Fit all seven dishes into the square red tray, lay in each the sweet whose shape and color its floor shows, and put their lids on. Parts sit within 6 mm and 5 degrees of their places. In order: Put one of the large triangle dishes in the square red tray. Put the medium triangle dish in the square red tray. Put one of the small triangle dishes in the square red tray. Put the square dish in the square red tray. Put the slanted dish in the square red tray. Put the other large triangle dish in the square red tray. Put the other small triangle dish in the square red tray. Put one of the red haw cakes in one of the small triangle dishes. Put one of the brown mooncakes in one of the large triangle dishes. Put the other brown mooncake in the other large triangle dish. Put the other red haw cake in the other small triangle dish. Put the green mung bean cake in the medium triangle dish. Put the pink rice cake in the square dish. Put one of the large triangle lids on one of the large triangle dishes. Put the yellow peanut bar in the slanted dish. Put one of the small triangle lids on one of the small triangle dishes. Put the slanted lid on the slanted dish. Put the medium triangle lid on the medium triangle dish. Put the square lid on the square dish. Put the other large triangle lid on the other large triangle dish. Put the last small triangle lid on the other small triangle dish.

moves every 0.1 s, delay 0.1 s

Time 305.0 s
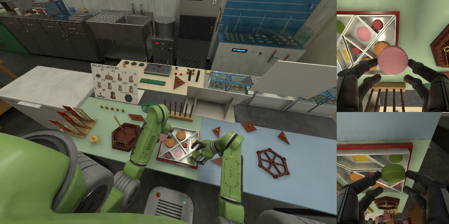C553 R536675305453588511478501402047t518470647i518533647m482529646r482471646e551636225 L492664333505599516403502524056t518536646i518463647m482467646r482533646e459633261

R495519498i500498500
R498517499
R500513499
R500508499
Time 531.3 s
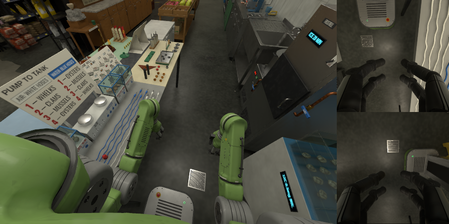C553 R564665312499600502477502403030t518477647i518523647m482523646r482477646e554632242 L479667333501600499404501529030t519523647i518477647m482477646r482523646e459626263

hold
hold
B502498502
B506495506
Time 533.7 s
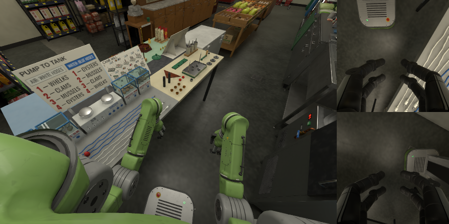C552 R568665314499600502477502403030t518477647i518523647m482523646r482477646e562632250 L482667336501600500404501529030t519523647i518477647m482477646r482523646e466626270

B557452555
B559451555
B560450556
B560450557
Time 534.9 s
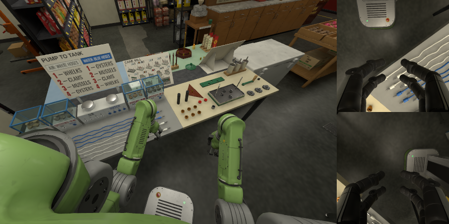C553 R559665310499600502477502403030t518477647i518523647m482523646r482477646e551631241 L474666331501600500404501529030t519523647i518477647m482477646r482523646e456626260

B557452555
B555454554
B554454552
B553454550
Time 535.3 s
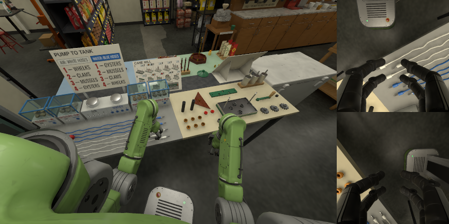C553 R564665312499600502477502403030t518477647i518523647m482523646r482477646e558632245 L479667333501600500404501528030t519523647i518477647m482477646r482523646e462626265

B552455549
B550458548
B549459547
B546461544
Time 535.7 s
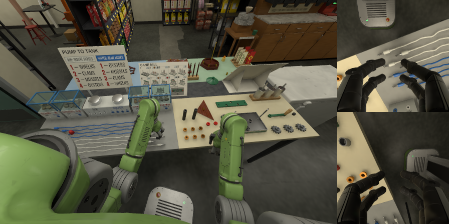C553 R563666312498600502477501403030t518477647i518523647m482523646r482477646e554632244 L478667333500600499404500529030t519523647i518477647m482477646r482523646e459626264

B543463542
B541465540
B539467537
B536469535
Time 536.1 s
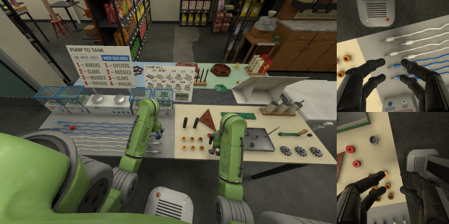C553 R564666312499600502477502403030t518477647i518523647m482523646r482477646e556632244 L479667333501600499404501529030t519523647i518477647m482477646r482523646e461626264

B533471532
B531473530
B528475527
B525478524
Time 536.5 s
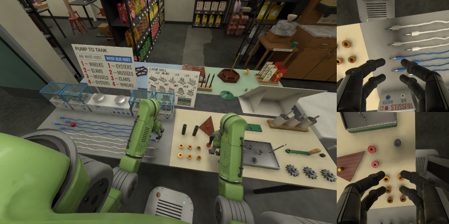C553 R564666312498600502477502403030t518477647i518523647m482523646r482477646e555632243 L478667333501600499404501529030t519523647i518477647m482477646r482523646e459626263

B522481521
B518484518
B515486516
B512488513
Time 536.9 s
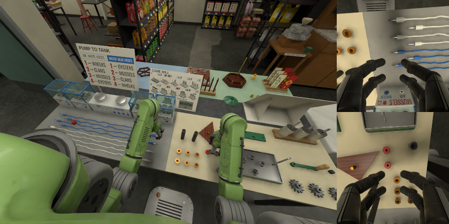C553 R564666311498600502477502403030t518477647i518523647m482523646r482477646e554632242 L478667333501600499404501529030t519523647i518477647m482477646r482523646e459626263

B510491509
B506494506
B503498503
hold
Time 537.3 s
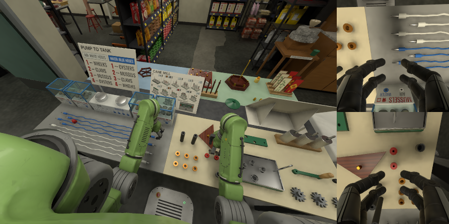C553 R564666311498600502477502403030t518477647i518523647m482523646r482477646e553632241 L478667333501600499404501529030t519523647i518477647m482477646r482523646e458626262

hold
hold
hold
hold
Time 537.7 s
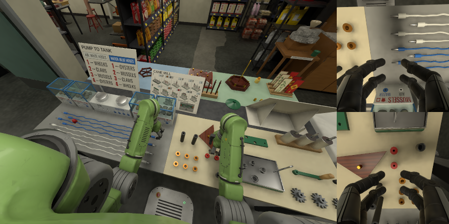C553 R564665312499600502477502403030t518477647i518523647m482523646r482477646e554632242 L479667333501600499404501529030t519523647i518477647m482477646r482523646e459626263

R502502507
R502504515500499500500e502498514
R503506528500497500500e504494524
R504509537500496500500e505493532
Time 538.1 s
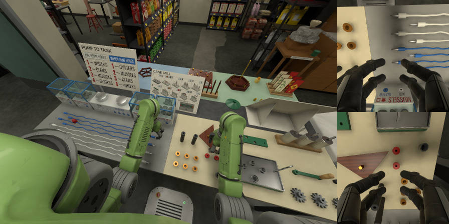C553 R564667316499600502478501402030t518477647i518523647m482523646r482477646e555631248 L479667333501600499404501529030t519523647i518477647m482477646r482523646e459626263

R505511542500496500500e506495537
R505512542501497500500
R504514541501497499500
R503519537501497499500
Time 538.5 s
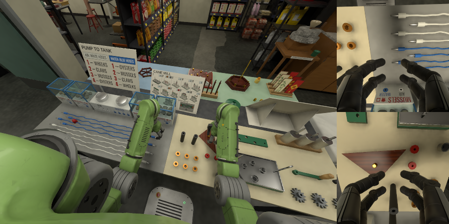C553 R567672334498600500483500401030t518477647i518523647m482523646r482477646e557629264 L479667333501600499404501529030t519523647i518477647m482477646r482523646e459626263

R502528526
R501536515502499500500
R499532507
R499522504
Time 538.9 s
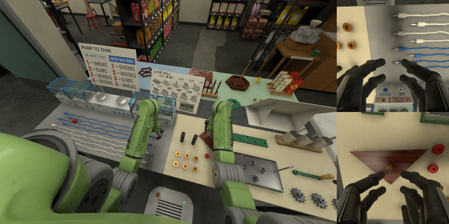C553 R568685344499600499486499401030t518477647i518523647m482523646r482477646e558631270 L479667333501600499404501529030t519523647i518477647m482477646r482523646e459626262

R499511501
hold
hold
hold
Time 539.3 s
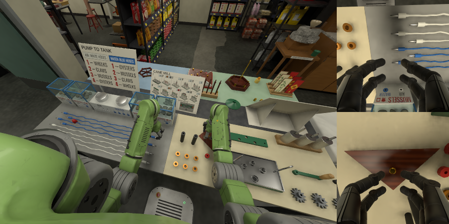C553 R567689345499600501486501401030t518477647i518523647m482523646r482477646e558632270 L479667333501600499404501529030t519523647i518477647m482477646r482523646e459626263

R500501499
R500504499
R500508500
R500511500501500500500
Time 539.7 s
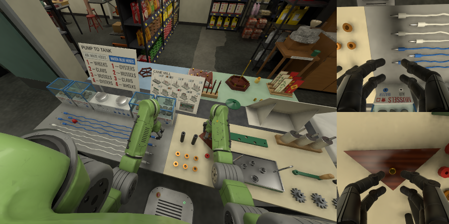C553 R567691345499600501486501401030t518477647i518523647m482523646r482477646e558633270 L479667333501600499404501529030t519523647i518477647m482477646r482523646e459626263

R500510499
R500507499
R500506499
R500506499
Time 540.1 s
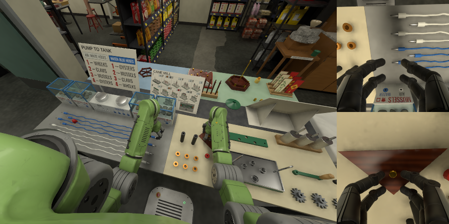C553 R567695345499600502486501401030t518477647i518523647m482523646r482477646e558634270 L479667333501600499404501529030t519523647i518477647m482477646r482523646e459626263

R500504499
R500502499
hold
hold
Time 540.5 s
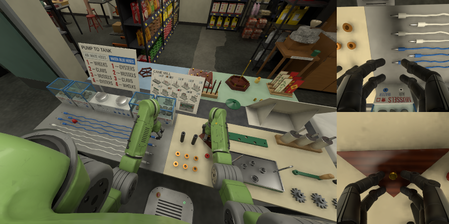C553 R567697345499600502486501401030t518477647i518523647m482523646r482477646e558634270 L479667333501600499404501529030t519523647i518477647m482477646r482523646e459626263

hold
R499500499t500505500i500495500m500496500r500504500
hold
Rt500505500i500495500m500496500r500505500
Rt500505500i500495500m500496500r500505500
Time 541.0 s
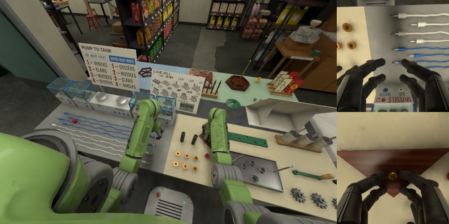C553 R567697345499600502486502401021t518482647i518519647m482519646r482481646e558634270 L479667333501600499404501529030t519523647i518477647m482477646r482523646e459626263

Rt500505500i500495500m500496500r500505500
Rt500505500i500495500m500496500r500505500
Rt500505500i500495500m500496500r500505500
Rt501500500i500500499m500496500r500505500
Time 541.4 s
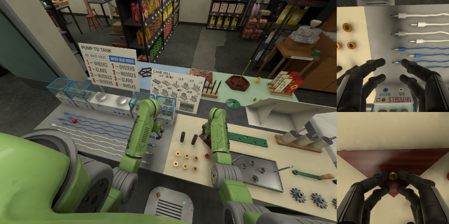C553 R567697345499600502486502401013t518486647i518515647m482515646r482486646e558634270 L479667333501600499404501529030t519523647i518477647m482477646r482523646e459626263

Rt500499499i500500499m500496500r500505500
Rt500499499m500496500r500505500
Rm500496500r500505500
Rm500496500r500505500
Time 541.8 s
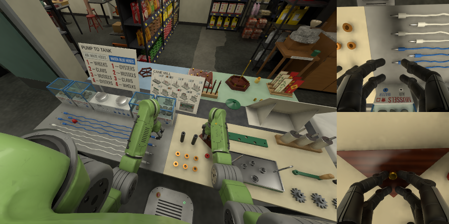C553 R567697345499600502486502401015t518485646i518516647m482511646r482492647e558634270 L479667333501600499404501529030t519523647i518477647m482477646r482523646e459626263

Rm500495500r500504500
Rm500495500
Ri500498499m500499499r500502499
Rt500513495i500481492m500483491r500519490
Rt500524488i500466481m500468478r500534477
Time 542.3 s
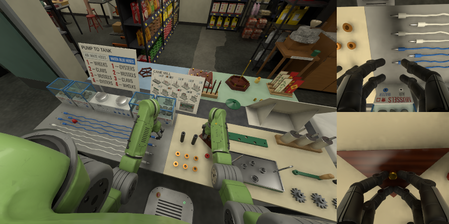C553 R567697345499600502486502401014t518485646i518515646m482508647r482494647e558634270 L479667333501600499404501529030t519523647i518477647m482477646r482523646e459626263

Rt500531481i500458471m500459468r500542466
hold
hold
R499497499i500459472
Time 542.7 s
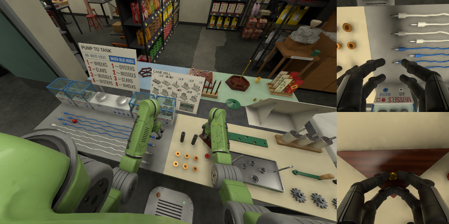C553 R567697345499600502486502401009t518488645i518513645m482506645r482497646e558634269 L479667333501600499404501529030t519523647i518477647m482477646r482523646e459626262

R499495499t500527484i500461475m500462472r500538470
R500492499t500521489i500468482m500469480r500531479
R500491499t500515493i500476489m500477487r500523486
R500490499t500513495i500480491m500480490r500520489
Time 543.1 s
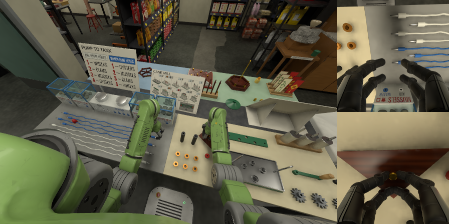C553 R567695345499600502486502401009t518488645i518513645m482506645r482497646e558634269 L479667333501600499404501529030t519523647i518477647m482477646r482523646e459626262

R500489499t500517493i500475488m500475486r500525485
R500489499t500520490i500471484m500471482r500529481
R500490499t500524487i500467481m500467478r500533477
R500492499t500526485i500463477m500464474r500536473
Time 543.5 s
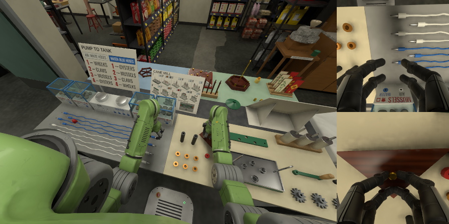C553 R567691345499600502486502401010t518487646i518513646m482507646r482497646e558633270 L479667333501600499404501529030t519523647i518477647m482477646r482523646e459626262

R500494499t500529483i500460473m500461470r500539469
Rt500530481i500458471m500459468r500540466
R500498499
Rt500529482r500540467
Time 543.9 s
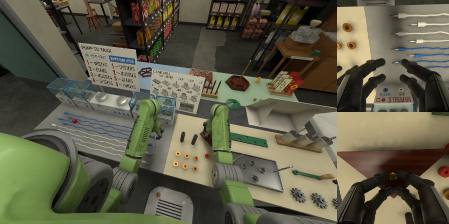C553 R567689345499600502486502401009t518488645i518513646m482506645r482497646e558633270 L479667333501600499404501529030t519523647i518477647m482477646r482523646e459626263

hold
R500498499
R500495499
R499491499
R499484499
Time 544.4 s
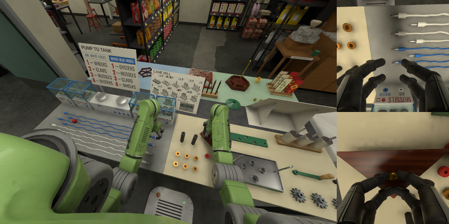C553 R567688345499600502486502401009t518488645i518513646m482506645r482497646e558632270 L479667333501600499404501529030t519523647i518477647m482477646r482523646e459626262

R500478499
R500473499
R500470498
R499468497
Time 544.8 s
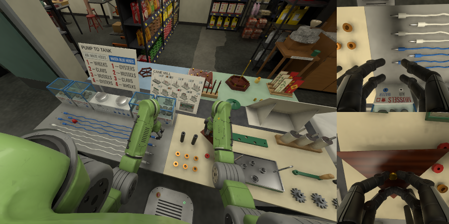C553 R567679345499600502486502401009t518488645i518513646m482506645r482497646e558629270 L479667333501600499404501529030t519523647i518477647m482477646r482523646e459626262

R499470493
R498475485
R498480477499501500500
R497487472499502500500
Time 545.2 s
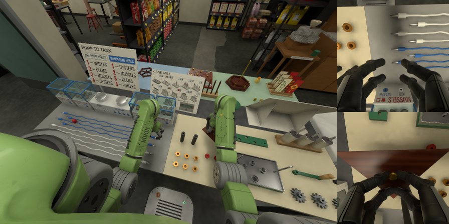C553 R567667341499600502485502401009t518488645i518513646m482506645r482497646e557626266 L479667333501600499404501529030t519523647i518477647m482477646r482523646e459626262

R497492469
R496494468499501500500
R496494469499502500500
R497494469
